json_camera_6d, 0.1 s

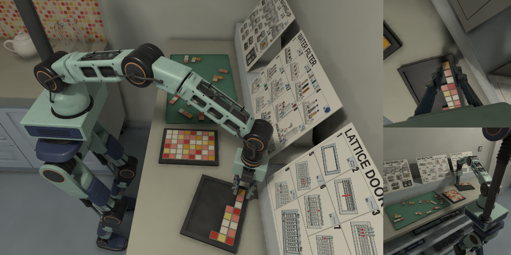R 173 214 886, 0 69 72, 94 25 -23, 30. Base. Camera 835, 1 -69 -73
{"arm": {"position": [0.173, 0.214, 0.886], "rotation": [0.339, -0.681, 0.650, 0.941, 0.249, -0.230], "gripper": 0.030}, "base": [0.000, 0.000, 0.000]}

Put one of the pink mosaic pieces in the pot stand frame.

{"arm": {"position": [0.172, 0.209, 0.882], "rotation": [0.339, -0.681, 0.650, 0.941, 0.250, -0.229], "gripper": 0.030}, "base": [0.000, 0.000, 0.000]}
